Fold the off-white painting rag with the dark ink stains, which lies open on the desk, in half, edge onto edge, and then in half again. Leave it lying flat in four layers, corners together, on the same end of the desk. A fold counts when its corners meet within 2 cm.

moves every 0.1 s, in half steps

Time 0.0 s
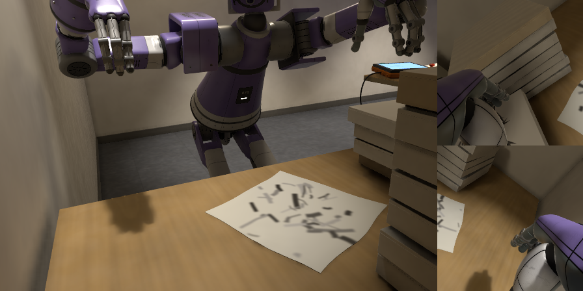C520 R453513408500600500534500406096t515488623i521606624m504606625r487607622e405512472 L573513414500600500466500594096t515512623i521394624m504394625r487393622e620491483

Lm500501500r500501500
R513510493500498500500t500506501i500494501m500494500r500494500 L491508495500498500500t500494501i500506501m500506500r500506500
R531528480500494500500t500511501i500489501m500488500r500488500 L476520490500494500500t500489501i500511501m500512500r500512500
R552546466500490500500t500512501i500488501m500488500r500488500 L462534482500490500500t500488501i500512501m500512500r500512500
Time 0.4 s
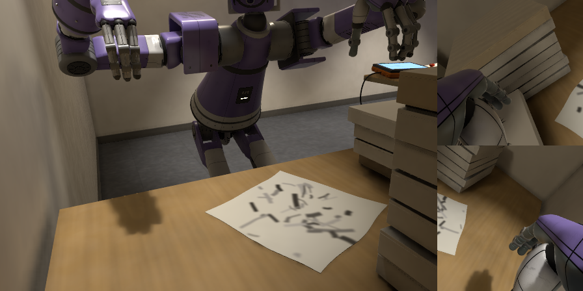C520 R458517405500600500537500407086t515496624i521596626m504598625r487598622e406511472 L570516413500600500463500593086t515504624i521404626m504403625r488402622e618492482

R567556458500486500500t500513500i500488500m500488500r500488500 L452544479500486500500t500487500i500512500m500512500r500512500
R573560455500484500500t500512500i500489500m500488500r500488500 L450550479500484500500t500488500i500511500m500512500r500512500
R574562453498484499500t500512500i500489500m500488500r500488500 L452554479500484500500t500488500i500511500m500512500r500512500
R577566452498484499500t500512500i500489500m500488500r500488500 L454558480500486500500t500488500i500511500m500512500r500512500
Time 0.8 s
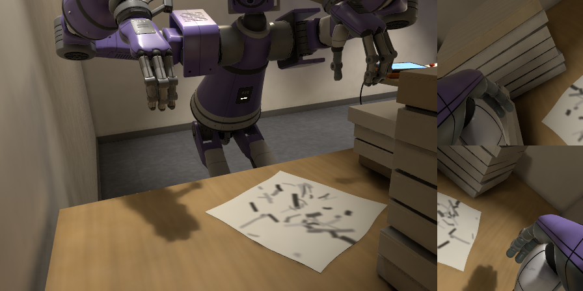C520 R473530395499600500547500412056t515511624i521582626m504583625r488583622e409502468 L560527408500600500453500588056t515489624i521418626m504418625r488418622e610495474

R574564453499486497500t500511500i500489500m500488500r500488500 L457560482500486500500t500489500i500511500m500512500r500512500
R574562453499486497500t500510500i500489500m500489500r500490500 L461562484500484500500t500490500i500511500m500511500r500510500
R577564452499484497500t500503500i500494500m500495500r500495500 L465566484500484500500t500497500i500506500m500505500r500505500e465522477
R577564452498484499500t500502500i500497500m500497500r500497500 L469566486498486499500t500498500i500504500m500503500r500503500e469520482
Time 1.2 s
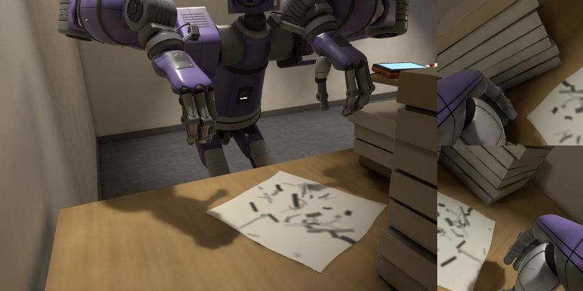C520 R489543385500600501557501418035t515521624i521571626m504571625r488572622e419490457 L552540405500600500443500582035t515479625i521429626m504429625r488429622e601500468

R574562453498484499500t500499500i500498500 L472568488498486499500t500501500
R574562453498484499500t500508499i500494499m500497499 L476570490500484500500t500492499i500505499m500503500
R578564450498484499500t500502500i500499500m500499500 L480572492500484500500t500498500i500500499m500501500
R571558456499486497500t500502500i500501500 L483566493499486502500t500498500i500499500
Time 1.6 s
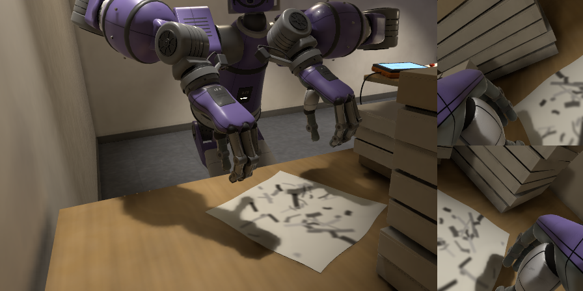C520 R505556376499600501566501425029t515525624i521568625m504569625r488570622e434488444 L547555403500600500434500575029t515475624i521432625m504431625r488430622e595507464

R559546465499490497500i500503500 L489554494499490502500m500499500
R542534475498492499500 L492540498500492500500
R530522482498494499500 L496528500
R517512489 L498516499500498500500
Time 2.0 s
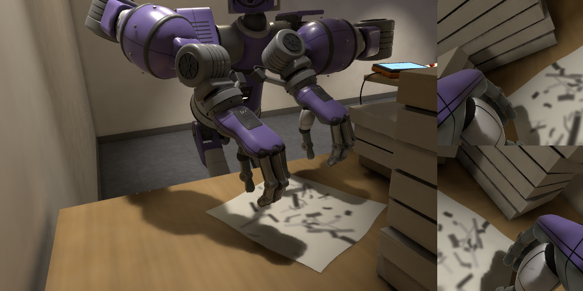C520 R513563371500600500570500428031t515524624i521570625m504570625r488570622e444491437 L546563402500600500431500572031t515476624i521430625m504430625r488430622e591513462

L498506499500498500500
L500500500
L500498500
hold
hold
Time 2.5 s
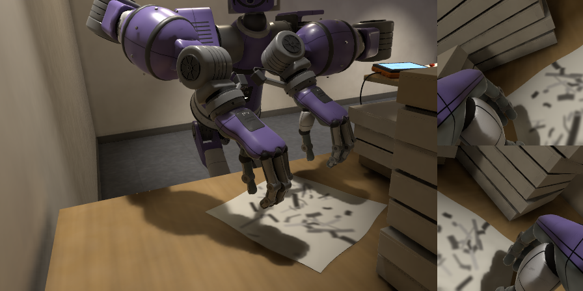C520 R513563370500600500570500428031t515524624i521570625m504570625r488570622e445492436 L546563402500600500430500572031t515476624i521430625m504430625r488430622e591513462

R498530499 L500528500e500508500
R497558501 L500558500e500522500
R499568502 L500568500
R500556500 L499556502498500499500
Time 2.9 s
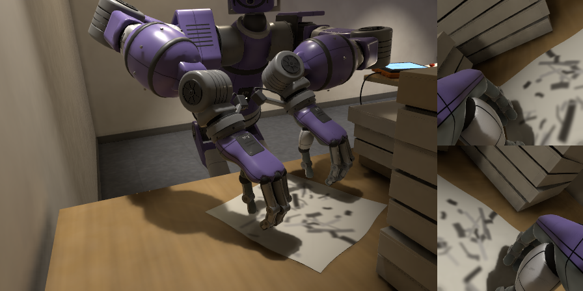C520 R513574371500600500570500428031t515524624i521570625m504570625r488570622e446495434 L546574402500600500430500572031t515476624i521430625m504430625r488430622e591517462

R500538500 L499538502
R500524500 L499526502
R500510500
Rm500501500 L500504500
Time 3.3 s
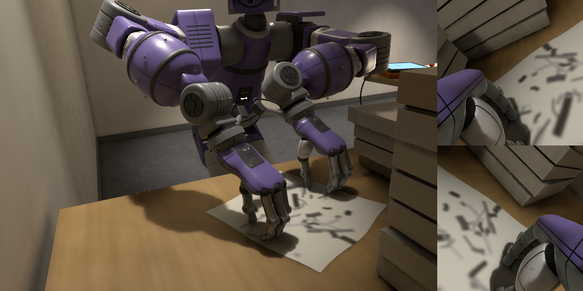C520 R513578371500600500570500428031t515524624i521570625m504569625r488570622e447498433 L546578402500600499430501572030t515476624i521430625m504431625r488430622e590521462

hold
hold
R500506500t500499500 L500506500t500501500m500499500
R500508500 L500508500
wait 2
Rt500504500i500496500m500496500r500495500 Lt500496500i500505500m500504500r500505500
R500510500 L500508500502500501500
Ri500496500m500496500r500495500 L500510500i500505500m500504500r500505500
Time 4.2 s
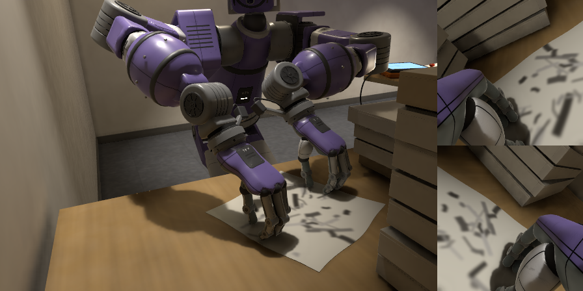C520 R513578371500600500570500428027t515525624i521567625m504566625r488566622e447498433 L546578402500600499430500571025t515474624i521434625m504434625r488434622e590521462

R500512500502500501500t500505500i500496500m500496500r500495500 Lt500496500i500505500m500504500r500505500
Ri500496500m500496500r500495500 Lt500496500i500505500m500504500r500505500
Rt501505500i500496500m500496500r500494500 Lt500496500i500506500m500504500r500505500
R497512501t501505500i500496500m500496500r500494500 Lt500496500i500506500m500504500r500505500
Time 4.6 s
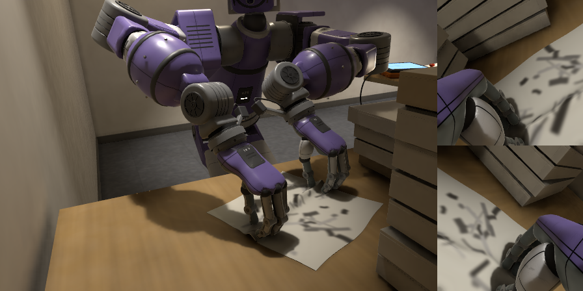C520 R513578371500600500570500428020t514527625i521562625m504562625r488559622e447498433 L546578402500600499430501571017t515470624i521439626m504438625r488440622e590521462

Rt501506500i500496500m500496500r500494500 L499512502t500496500i500506499m500504500r500505500
Rt501501500i500495500m500496500r500494500 L499512502t500495500i500501499m500504500r500505500
Ri500495500m500496500r500494500 Lt500495500m500504500r500505500
Ri500495500m500495500r500494500 Lt500495500i500499500m500504500r500506500
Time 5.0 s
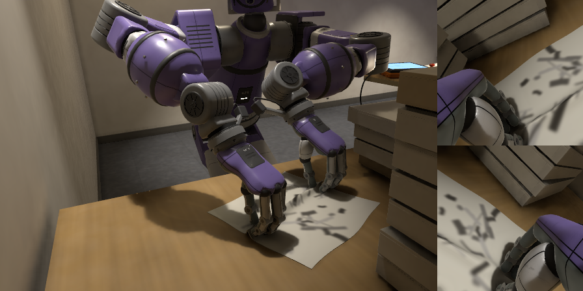C520 R513578371500600500570500428014t515528625i521557625m504557625r487552622e447498433 L545578402500600499430500572010t514467625i521441625m504443625r488446622e590521462

Ri500495500m500495500r500494500 Lt501500500i500499500m500504500r500506500
Ri500495500m500495500 Lm500504500r500506500
Ri500494500m500495500 Lm500504500
Ri500494499m500495500 Lm500504500
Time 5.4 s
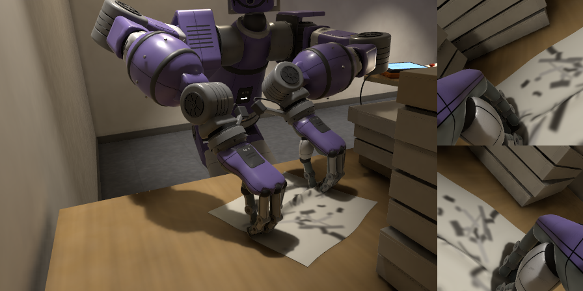C520 R513578371500600500570500428008t515528625i521551626m504550625r487547622e447498433 L545578402500600499430500572008t515467624i521440625m504448625r487453622e590521462

Rt500504500m500497500 Li500499500m500504500
Rt502520495i499491496m500497498 Lm500504500
Rt504535486i498483491m501493495 Lt501491498i500503499m500501499r500496500
Rt506542478i498479488m501489493 Lt503475491i499512496m500505497
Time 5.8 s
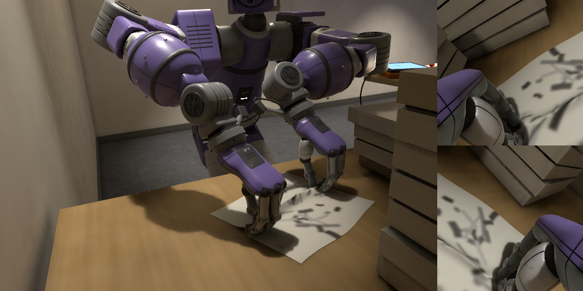C520 R513578371500600500570500428000t515534624i521547624m505547624r487547622e447498433 L545578402500600500430500572003t515464624i521442624m504451625r488451622e590521462

Rt505540479m501490494 Lt505463482i499520492m501508495
Lt505464480i499518492m501511494r500499500
Ri497477488m501489495 Li499518492r500501500
Rt506540479i497477487 Lt504465480
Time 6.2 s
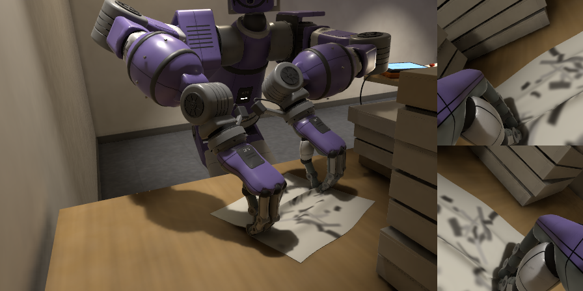C520 R513578371500600500570500428000t515534624i521546624m504546624r487547622e447498433 L545578402500600499430500572000t516460623i518445624m505450624r488450622e590521462

R498510499m502488494 Li502518492m500512494
Rt506542478i497477487 Lt504464480i502519491
Lr500501500
Lt502465480m501511495
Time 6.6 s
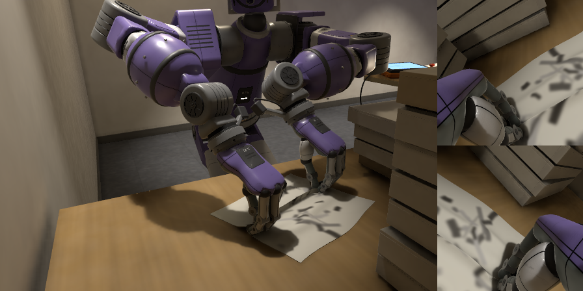C520 R513578371500600500570500428000t515535624i521547624m505547625r487547622e447498433 L545578402500600499430501572000t518458623i521444624m504453624r488451622e590521462

Li498521491r500502500
hold
Li499522490m501510494
Lt503464479m501510494
hold
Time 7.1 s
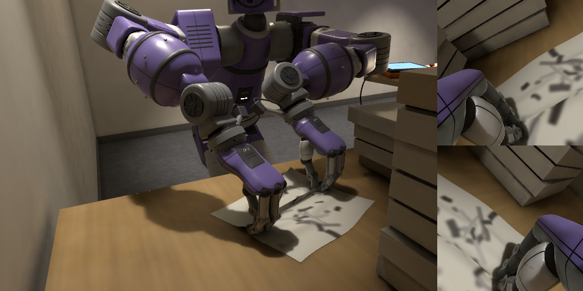C520 R513578371500600500570500428000t515535624i521547624m505547625r487547622e447498433 L545578402500600499430501572000t518458623i520444625m505454624r488453622e590521462

hold
hold
R495490502 L499492502
R491468504 L496470503
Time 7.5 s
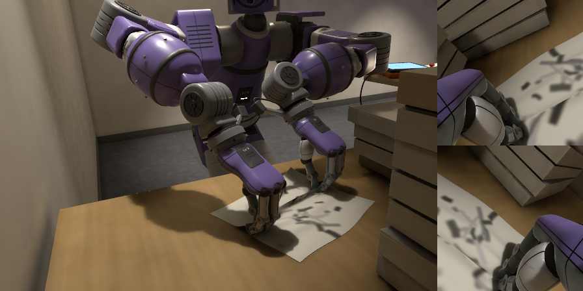C520 R513577371500600501570500428000t515536624i521547625m505546625r487547622e446497434 L545578402500600499430500572000t519458623i520444625m505454624r488453622e591521462

R481438510 L486444506
R467418519 L476424512m500511494
R452420527500504500500 L462424516500504500500e480456494
R440430532500508500500 L451430520500508500500e476456494
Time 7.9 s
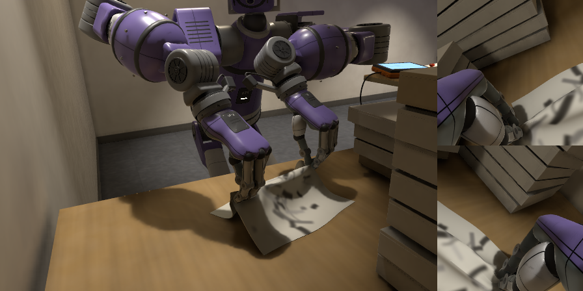C520 R506563374500600500569500427000t515537624i521547625m505546624r487547622e437491440 L540564405500600500431500572000t519458623i520443625m505454625r488453622e588514461

R432442539500510500500 L442440524500512500500e471458494
R425454544502512501500 L435448529503514499500e466452496
R422462545502514501500 L431458529503514499500e454450497
R417470547502514501500 L425466531500514500500e453448500
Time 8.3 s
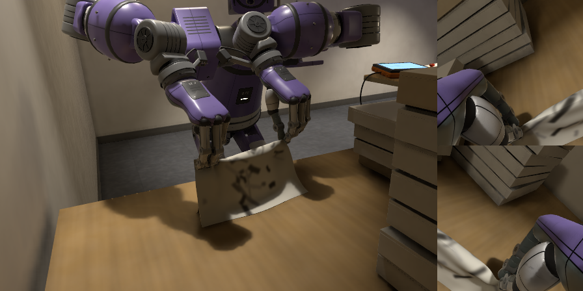C520 R491552383500600500562500422000t515538624i521547625m505545624r487547622e422492453 L527552410500600500438500578000t519458623i520443625m505454625r488453622e581504460

R416478549500514500500 L424474533499514502500e453460500
R419484548502514501500 L426480534500512500500e451478499
R429488542502512501500 L433486528500512500500e454490498
R443492531502508501500 L448492522500510500500
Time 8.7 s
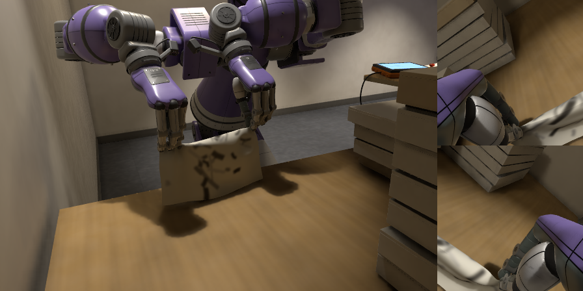C520 R474548393501600500554499416000t515538624i521547625m505545624r487547622e409505467 L512548417500600500446500584000t519458623i520443625m505454625r488453622e570498460

R468498517502506501500 L471496512
hold
hold
hold
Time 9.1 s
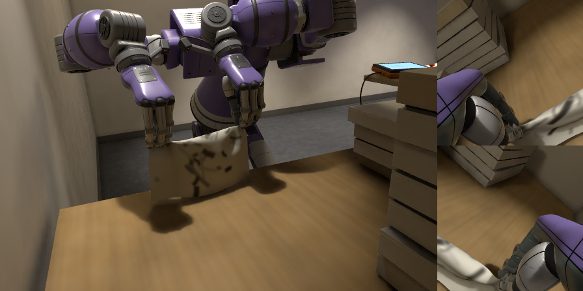C520 R470547395500600500552500415000t515538624i521547625m505545624r487547622e407511470 L508547419500600500447500585000t519458623i520443625m505454625r488453622e567498460

hold
hold
R500500500
hold
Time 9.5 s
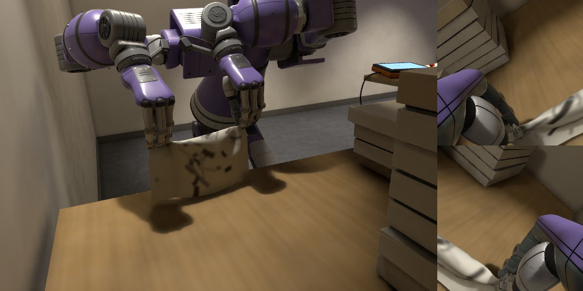C520 R470547395500600500552500415000t515538624i521547625m505545624r487547622e407510469 L508547418500600500447500585000t519458623i520443625m505454625r488453622e568498460

hold
hold
hold
hold
